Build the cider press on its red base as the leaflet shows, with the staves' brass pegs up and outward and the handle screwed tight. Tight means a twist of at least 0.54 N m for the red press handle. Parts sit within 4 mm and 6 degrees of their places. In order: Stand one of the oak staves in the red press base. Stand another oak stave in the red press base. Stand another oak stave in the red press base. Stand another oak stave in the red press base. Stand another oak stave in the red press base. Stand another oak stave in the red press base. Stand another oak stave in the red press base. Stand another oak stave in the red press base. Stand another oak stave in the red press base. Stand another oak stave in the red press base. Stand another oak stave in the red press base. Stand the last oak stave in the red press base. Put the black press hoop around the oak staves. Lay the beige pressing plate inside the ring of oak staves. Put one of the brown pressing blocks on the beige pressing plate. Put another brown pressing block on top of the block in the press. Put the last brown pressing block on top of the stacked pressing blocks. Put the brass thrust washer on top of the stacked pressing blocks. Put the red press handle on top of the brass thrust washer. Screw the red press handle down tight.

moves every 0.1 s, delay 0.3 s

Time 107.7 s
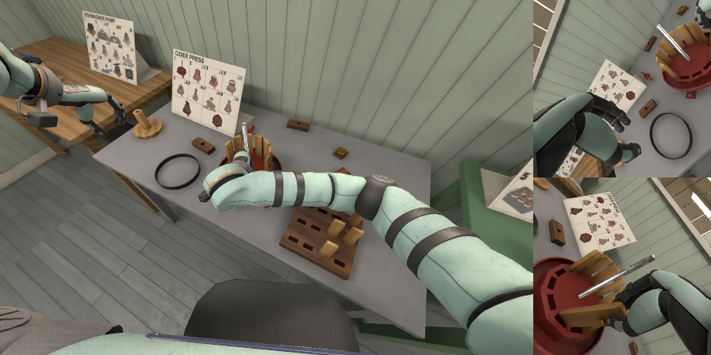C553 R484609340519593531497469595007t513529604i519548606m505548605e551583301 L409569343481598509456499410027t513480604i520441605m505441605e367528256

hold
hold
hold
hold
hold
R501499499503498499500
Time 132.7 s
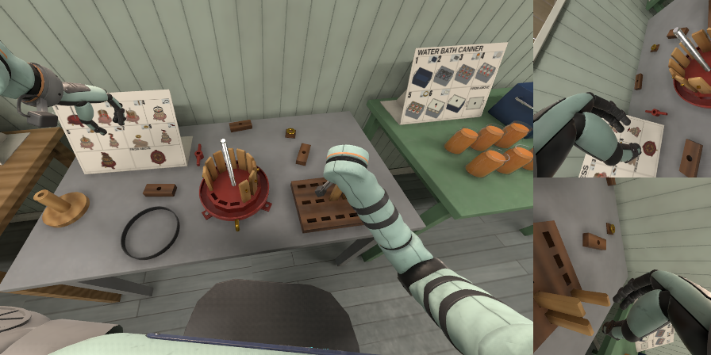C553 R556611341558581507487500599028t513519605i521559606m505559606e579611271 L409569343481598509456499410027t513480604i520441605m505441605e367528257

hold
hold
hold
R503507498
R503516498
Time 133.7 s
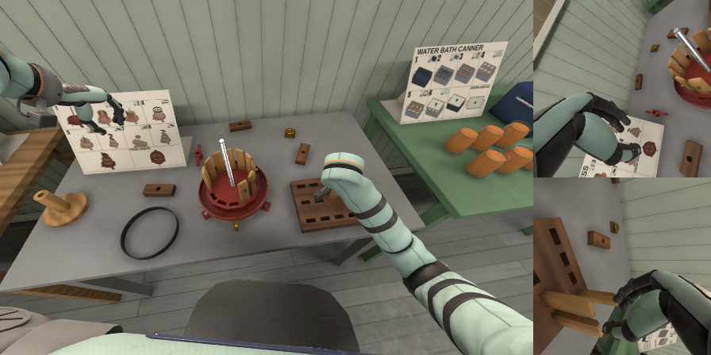C553 R556618341558581507487500599028t513519605i521559606m505559606e583612267 L409569343481598509456499410027t513480604i520441605m505441605e366528257

R501514499e508497499
R500508499
hold
hold
Rt500505500i500496500m500497500
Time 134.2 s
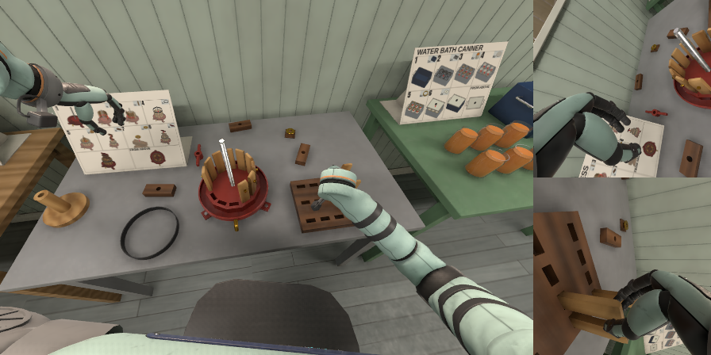C553 R556629341558581507487500599023t513522605i520557606m505557606e586611265 L409569343481598508456499410027t513480604i520441605m505441605e366528257

Rt500507500i500494500m500494500
Ri500493500
Rt500507499i500493499m500494499
Rt500506499i500493499m500494499
Rt500501500i500498500m500495500
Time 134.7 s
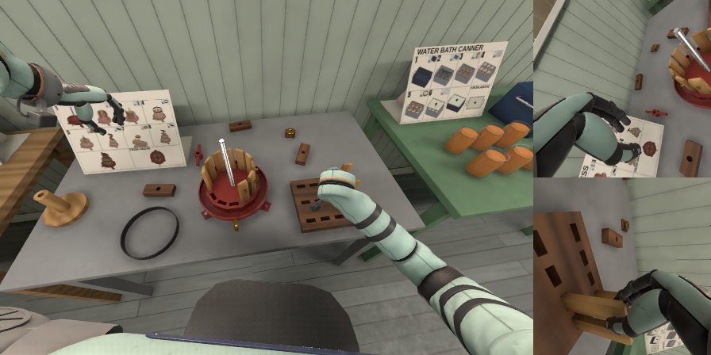C553 R556629341558581507487500599013t513527605i520552606m505553606e586611265 L409569343481598509456499410027t513480604i520441605m505441605e366528257

Rt500505498i500498499m500499499
Rt501512496i499495498m500497498
Rt502519493i499492497m499495497
Ri498491497m499493497
hold
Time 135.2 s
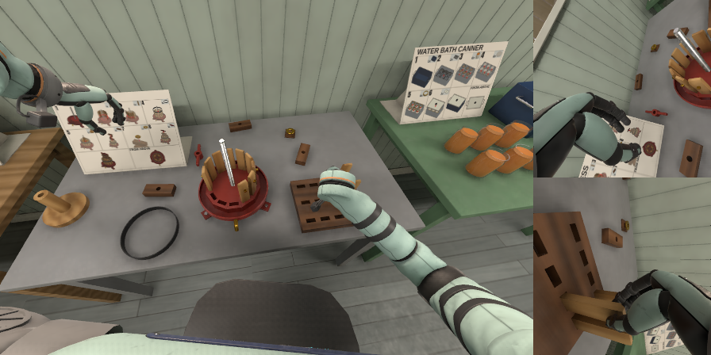C553 R556629341558581507487500599008t513529605i520549606m506550605e586611265 L409569343481598508456499410027t513480604i520441605m505441605e366528257

hold
R500495500
R500490501
R500483501
R500478500500499500500
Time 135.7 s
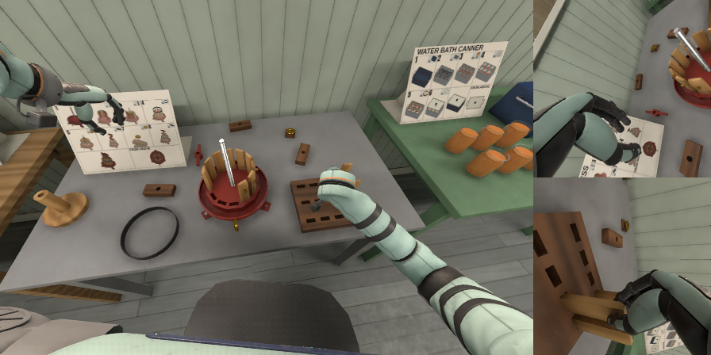C553 R556628341558581507487500599007t513530604i520549606m505550605e586611266 L409569343481598509456499410027t513480604i520441605m505441605e366528257

R497477498500496500500
R494479495499492500500
R484484490498488500500
R472489485497484500500e497500503
R460492480497479499500e494500504
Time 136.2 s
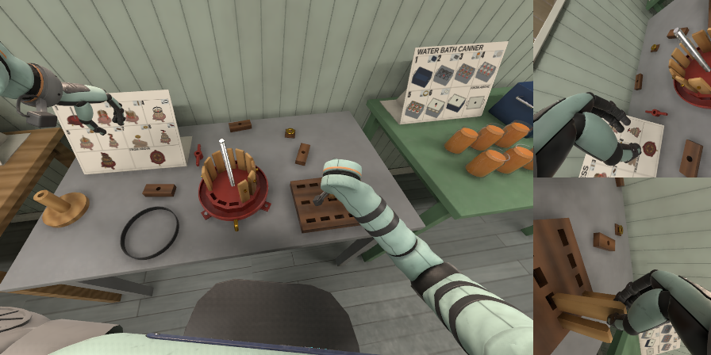C553 R554618341557581511480501598007t513530604i520549606m505550605e584611268 L409569343481598508456499410027t513480604i520441605m505441605e366528256

R451494477496475499500e490501505
R448495475495474500500e486501507
R447495474495473500500e484500509
R446495475496473499500e481499512
R446495476496473498500e479497514
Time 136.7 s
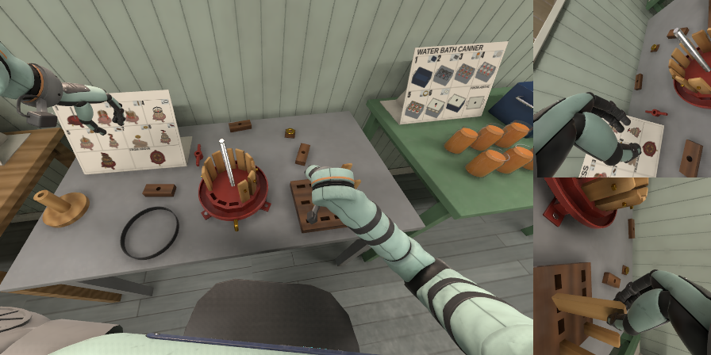C553 R528614330549582529439508579007t513530604i520549606m505550605e579611270 L409569343481598508456499410027t513480604i520441605m505441605e367528257

R447495475496473498500e477496515
R447494474496473498500e475494516
R446494474496472498500e479484526
R446493477496472498500e482471537
R446493484497473497500e482458545
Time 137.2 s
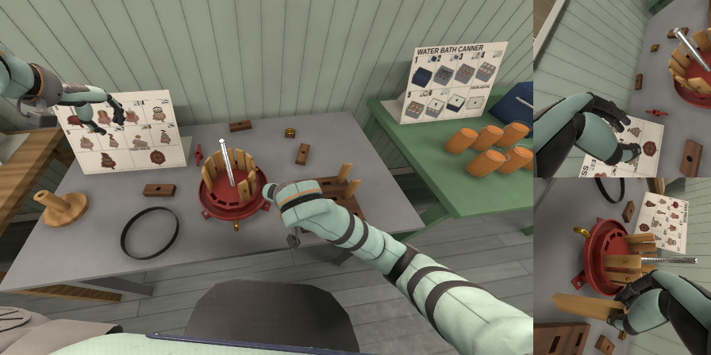C553 R498612317534582545409516538007t513530604i520549606m505550605e567610277 L409569343481598508456499410027t513480604i520441605m505441605e367528257

R446492493497473497500t501516494i499490496e475458538
R447491506497473497500
R449490517498472497500
R453488528499472497500
R458488535500473497500
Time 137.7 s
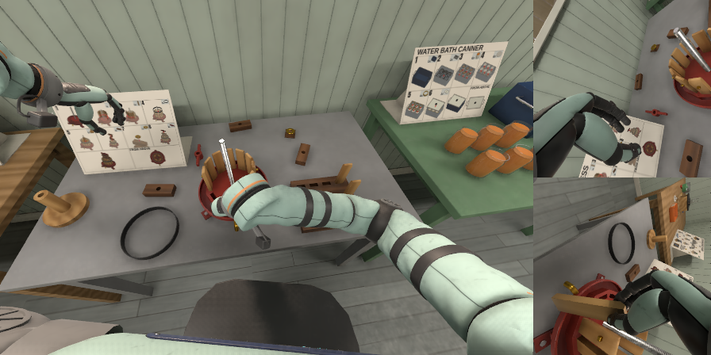C553 R471609314517583553403524494007t513530604i521549605m505550605e553591296 L409569343481598508456499410027t513480604i520441605m505441605e367528257

R463490534500475498500e469466511
R469492529500478499500e473461511
R479499521501484499500e480470506
R489507512502489500500e488484502
R497511505501494500500e495494500
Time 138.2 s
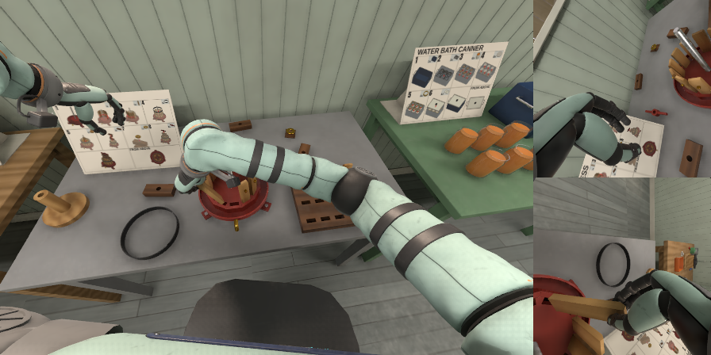C553 R448605331496584555419530449007t512530604i521548605m505550605e536573303 L409569343481598508456499410027t513480604i520441605m505441605e367528256

R500511501e498499499
R501506500
hold
hold
hold
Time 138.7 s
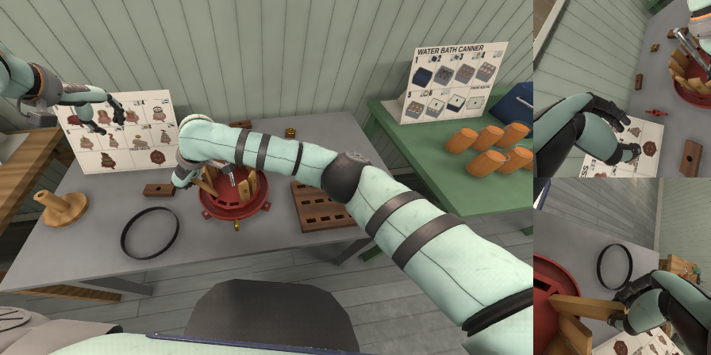C553 R444610334491583555425531442007t512530604i521548605m505550605e533569303 L409569343481598509456499410027t513480604i520441605m505441605e367528256

R501501499499503502500
R500503500499505504500e503500501
R500503500
R500502499500501501500e500496501
R498501498e497494501
R497499498500500501500e496494500
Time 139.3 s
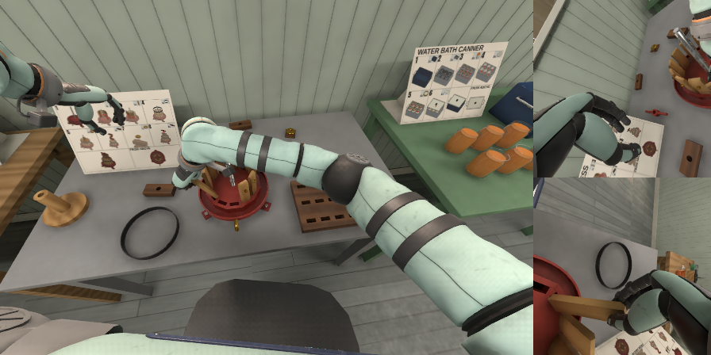C553 R444612335491583555421528445007t512530604i521548605m505550605e534569304 L409569343481598508456499410027t513480604i520441605m505441605e367528256

R498498499499500503500e500497501
R502498500497500507500e507502502
R509498502496499511500t503516494i497491496m500492496
R516496505495498514500
R520498505495499516500
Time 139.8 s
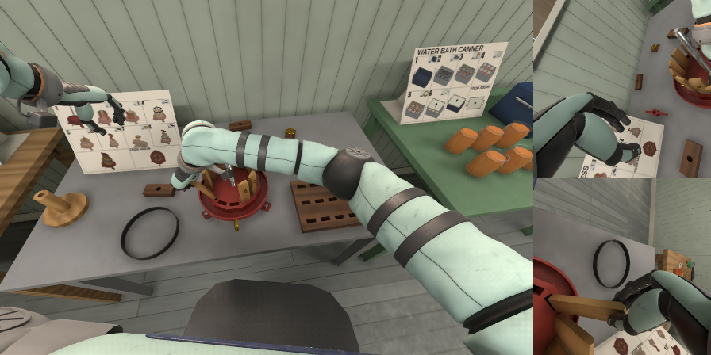C553 R443612335488584554420525445007t512530604i521548605m505550605e536567305 L409569343481598508456499410027t513480604i520441605m505441605e367528256

R520499505495500515500
R515501503497500510500
R509502501499500505500
R505502500499500502500
R503502499
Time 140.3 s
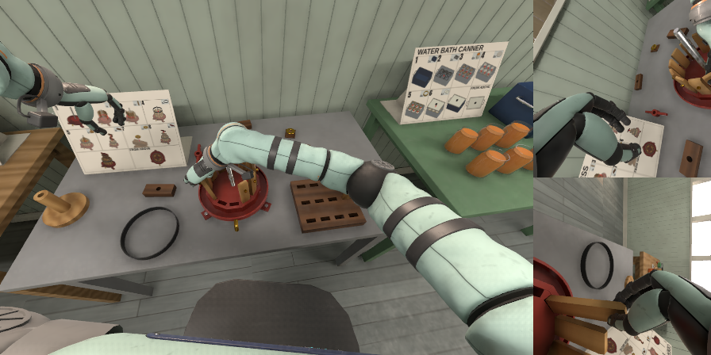C553 R450612337465582546418498443007t512530604i520549605m505550605e550578303 L409569343481598509456499410027t513480604i520441605m505441605e366528256

R502501499
R502499499
hold
hold
R501502499
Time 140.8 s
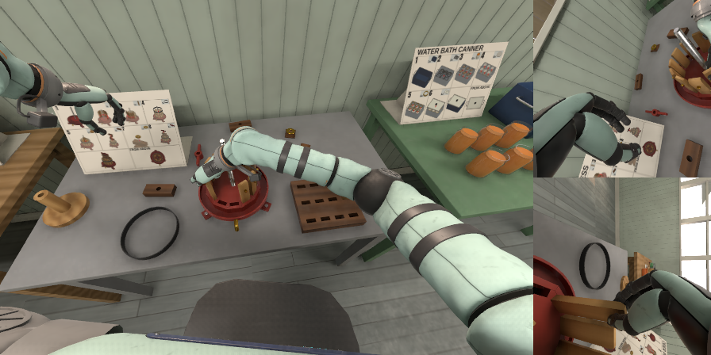C553 R452614338464582545418496443007t512530604i520549605m505550605e552580303 L409569343481598508456499410027t513480604i520441605m505441605e367528256

R501506498
R501507498
R501507499
R501506499
R501504499t503513496i499493498m500494498
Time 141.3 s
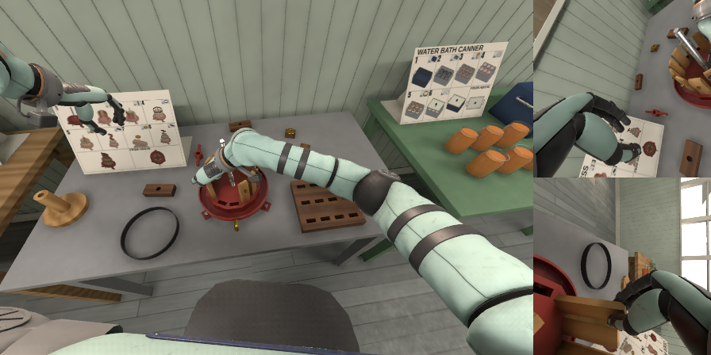C553 R452616337464582545418496443007t512530604i520549605m505549605e552581302 L409569343481598508456499410027t513480604i520441605m505441605e367528256

Rt501504499i500498499m500498499
R501499499t500499500i500501500m500501500
Rt500499500i500501500m500501500
Rt500498500i500502500m500502500
Rt500498500i500502500m500502500
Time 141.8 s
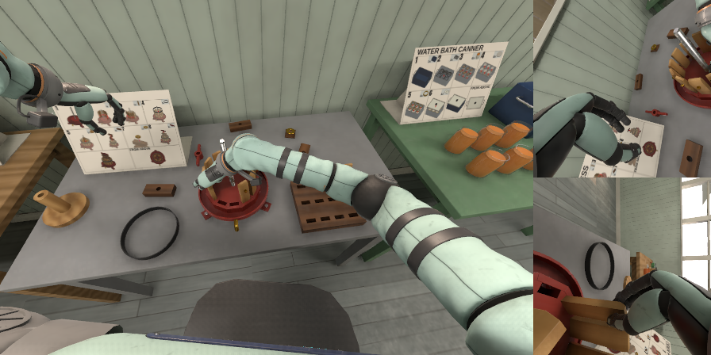C553 R452619338464582545418496443010t512528605i520550605m506551605e551582302 L409569343481598509456499410027t513480604i520441605m505441605e367528256

Rt500494500i500506500m500506500
Rt500492500i500507500m500507500
Rt500494500i500506500
hold
Ri500502500
hold
R501497499
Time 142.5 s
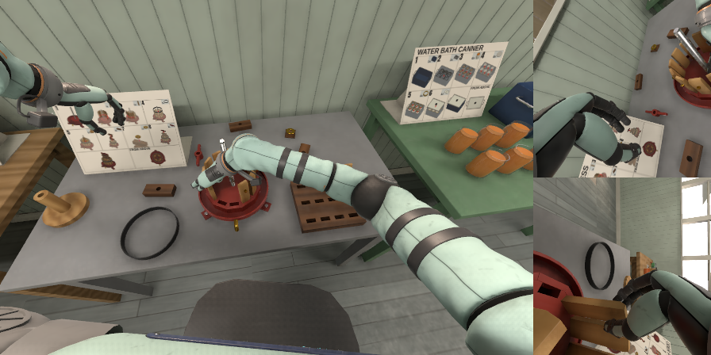C553 R452619338464582545418496443026t512520605i520558605m506559605e551582301 L409569343481598509456499410027t513480604i520441605m505441605e367528256

R501487499
R501477499
R501472499501504500500
R504470499501508500500
R512471499500512500500
R522475500500516500500m500501500
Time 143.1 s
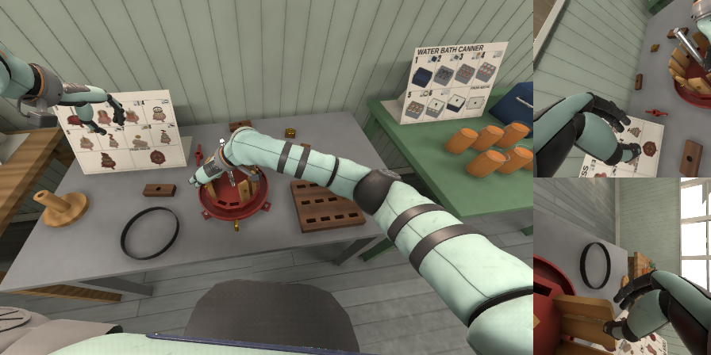C553 R452611338465581547417496445027t512520605i520559605m506559605e553578304 L409569343481598508456499410027t513480604i520441605m505441605e367528256

R536485501500520500500
R547495502500524500500
R555503502500527500500
R559506503500528499500
R560506505500529499500e535517482
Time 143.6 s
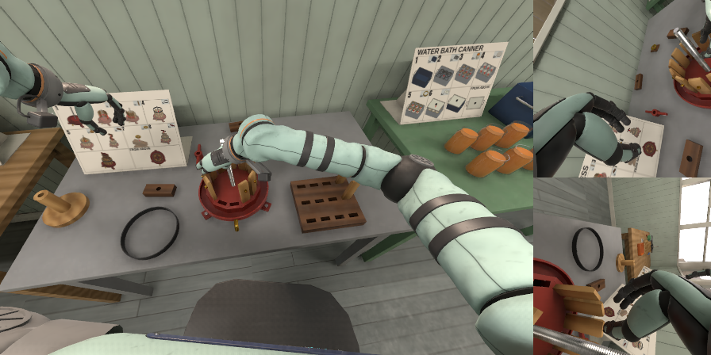C553 R468601339483581556403497475027t512520605i520559605m506560605e568574305 L409569343481598509456499410027t513480604i520441605m505441605e367528256

R559506506500530499500
R560506506500530499500
R560506506500530498500
R560506506499529498500
R561506507499529499500
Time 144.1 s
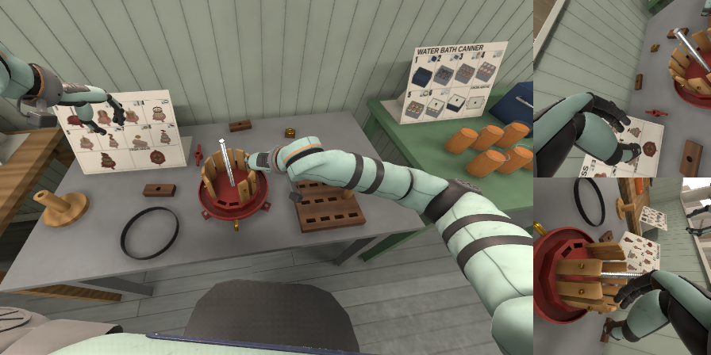C553 R504605342518581556406497534027t512520605i520559605m506560605e587582295 L409569343481598509456499410027t513480604i520441605m505441605e367528256

R561508510500530499500
R561510513500530498500
R559512517499530498500
R557514520499530498500
R554515523499529499500
